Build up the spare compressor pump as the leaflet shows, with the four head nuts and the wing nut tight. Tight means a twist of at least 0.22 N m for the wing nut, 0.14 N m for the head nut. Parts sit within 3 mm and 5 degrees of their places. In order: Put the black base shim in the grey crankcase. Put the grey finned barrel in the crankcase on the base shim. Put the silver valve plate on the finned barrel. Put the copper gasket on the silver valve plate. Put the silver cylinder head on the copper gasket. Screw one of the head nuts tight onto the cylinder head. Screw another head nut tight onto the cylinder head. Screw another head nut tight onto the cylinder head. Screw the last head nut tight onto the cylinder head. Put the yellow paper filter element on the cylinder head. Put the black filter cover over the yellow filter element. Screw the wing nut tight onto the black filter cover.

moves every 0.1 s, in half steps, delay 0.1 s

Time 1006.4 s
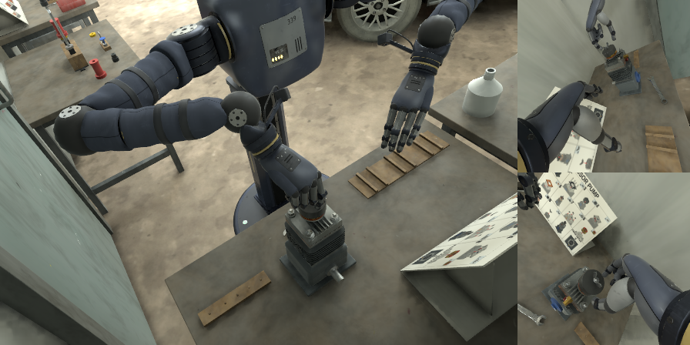C548 R499659368500600500580500440032t515514625i515579626m506544573r490540566l479539559e399613386 L555666416486598487550518585096t515514622i521391623m504391624r487391621l472393600e621623507

hold
hold
R497500502
R492500503
R488498504
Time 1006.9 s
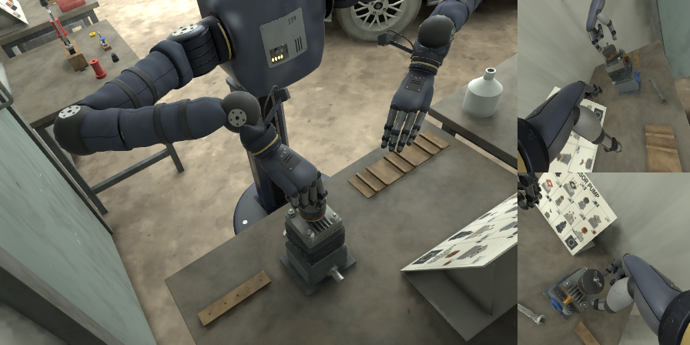C548 R499659369500600500580500440034t515513625i515581625m506544574r490541566l479539560e398613386 L555666416486598487550518585096t515514622i521391623m504391624r487391621l472393600e621623507

R489498505
R490498507
R492498506
R492498506
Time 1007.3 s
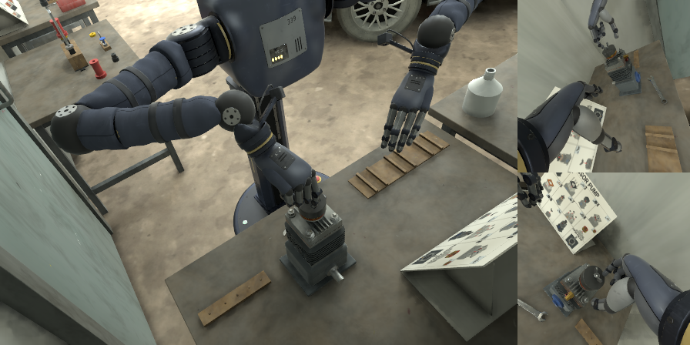C548 R496658370500600500580500440034t515513625i515581625m506544574r490541566l479539560e396613388 L555666416486598487550518585096t515514622i521391623m504391624r487391621l472393600e621623507

R490500507
R490500507
R490498507
R490498507
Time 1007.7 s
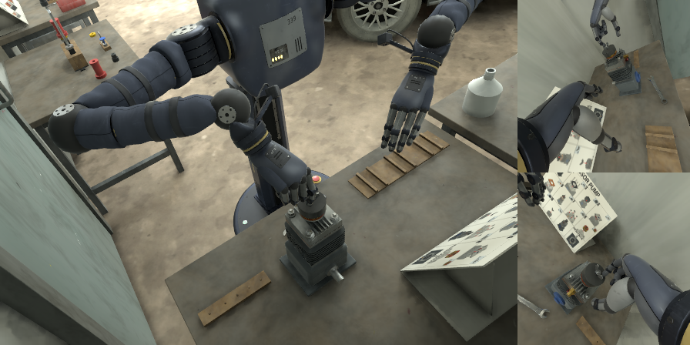C548 R494658371500600500580500440034t515513625i515581625m506544574r490541566l479539560e394614389 L555666416486598487550518585096t515514622i521391623m504391624r487391621l472393600e621623507

R493500507
R494500509
R495500511
R495500511i500499500
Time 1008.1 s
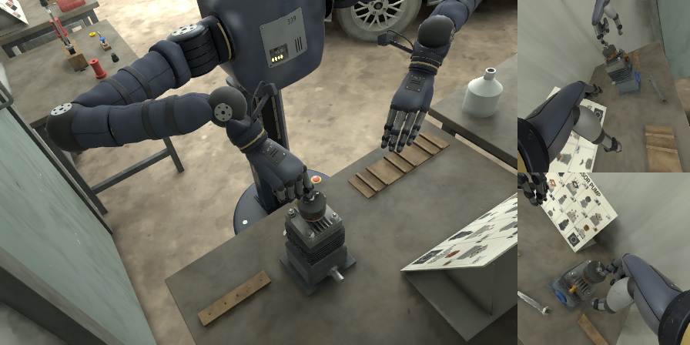C548 R493658373500600499580500440034t515513625i515583625m506544574r490541566l479539560e392614391 L555666416486598487550518585096t515514622i521391623m504391624r487391621l472393600e621623507

R496500512i500497500
R497500514
R500498514i501495500
R503500515i501494500
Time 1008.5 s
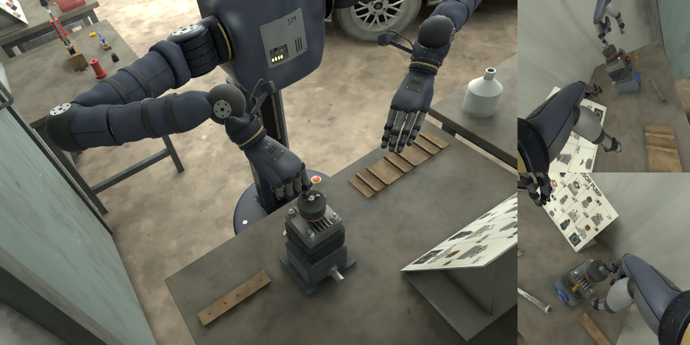C548 R492658375500600499580500440035t515513625i514584625m506544574r490541566l479539560e392614391 L555666416486598487550518585096t515514622i521391623m504391624r487391621l472393600e621623507

R506500515
R507500517i502494500
R509500516i502495500
R497500499i502495500
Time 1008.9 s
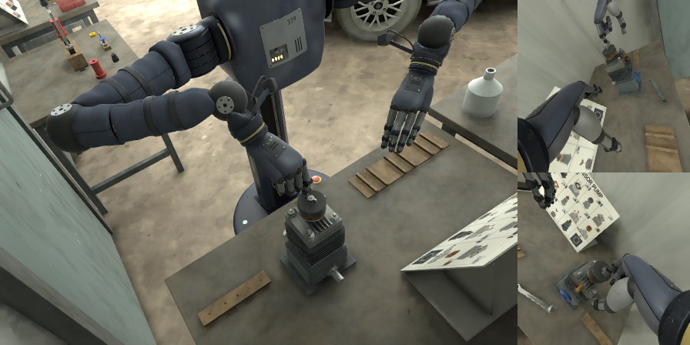C548 R493658377500600499580500440034t515513625i514580625m506544574r490541566l479539560e392614391 L555666416486598487550518585096t515514622i521391623m504391624r487391621l472393600e621623507

Ri502498500
Ri501501500
Ri500503500
Ri499504500
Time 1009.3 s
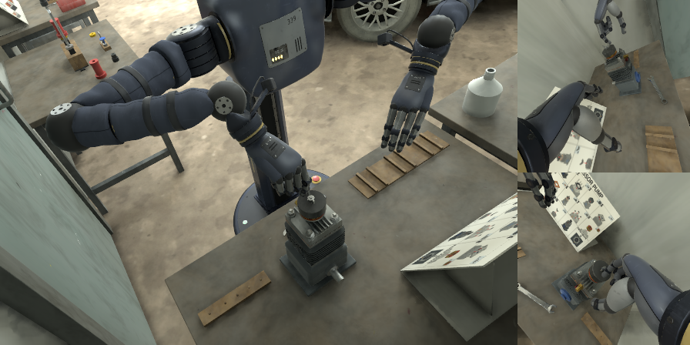C548 R492658377500600500580500440032t515513625i516578625m506544574r490541566l479539560e392614391 L555666416486598487550518585096t515514622i521391623m504391624r487391621l472393600e621623507

R501500502
R501500504
R502500506
R505498507
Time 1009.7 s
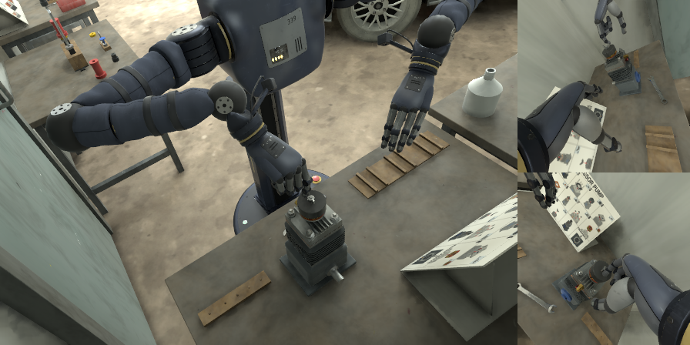C548 R493658377500600500580500440034t515513625i515581625m506544574r490541566l479539560e392614391 L555666416486598487550518585096t515514622i521391623m504391624r487391621l472393600e621623507

R510498508
R513498508
R516498509
R515498507
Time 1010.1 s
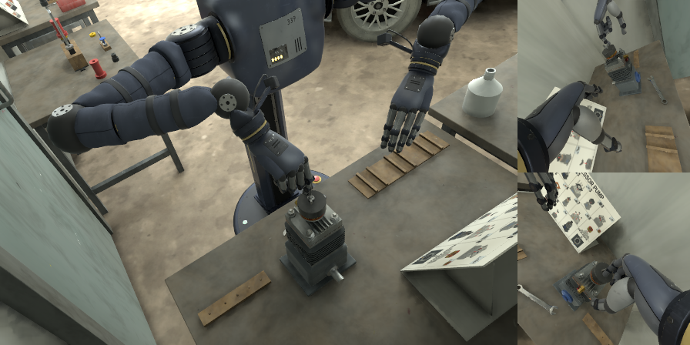C548 R494658378500600500580500440033t515513625i514580625m506544574r490541566l479539560e394614390 L555666416486598487550518585096t515514622i521391623m504391624r487391621l472393600e621623507

R513498505
R513500501
R513500498i501503501
R513500498i501504501
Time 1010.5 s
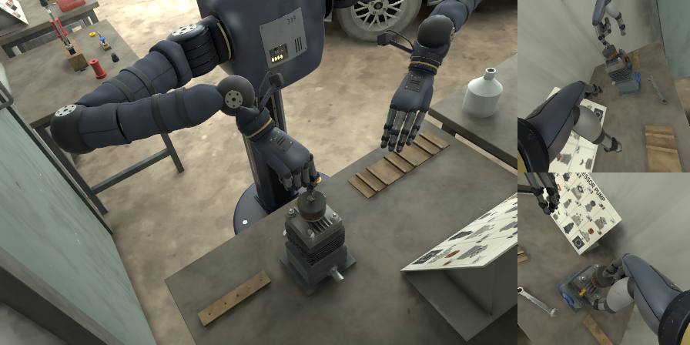C548 R497658379500600500580500440032t515513625i515578625m506544574r490541566l479539560e396613388 L555666416486598487550518585096t515514622i521391623m504391624r487391621l472393600e621623507

R513500498
R512500496i501505500
R511500495
R510500490i500506500
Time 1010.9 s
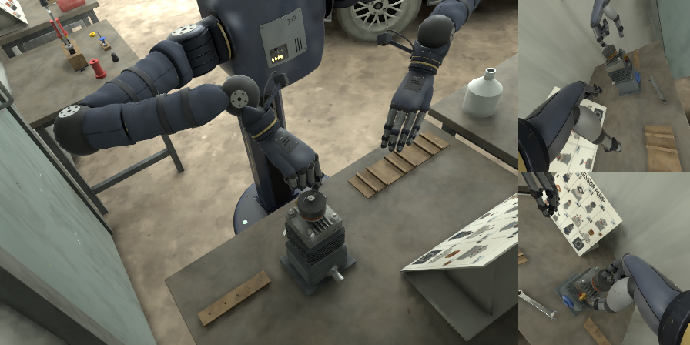C548 R499658379500600500580500440033t515513625i516579626m506544574r490541566l479539560e398613386 L555666416486598487550518585096t515514622i521391623m504391624r487391621l472393600e621623507

R509500489
R506500488i499505499
R506500488
R504500488i499502499
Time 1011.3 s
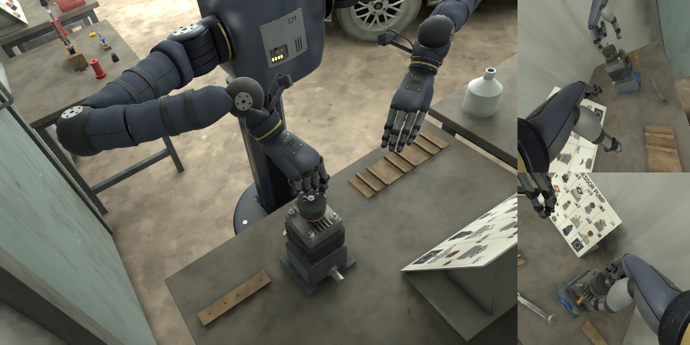C548 R501658376500600500580500440035t515513625i516584625m506544574r490541566l479539560e400613385 L555666416486598487549518585096t515514622i521391623m504391624r487391621l472393600e621623507

R499500488i499498500
R499500488i500497500
R498500490i500497500
R498500490
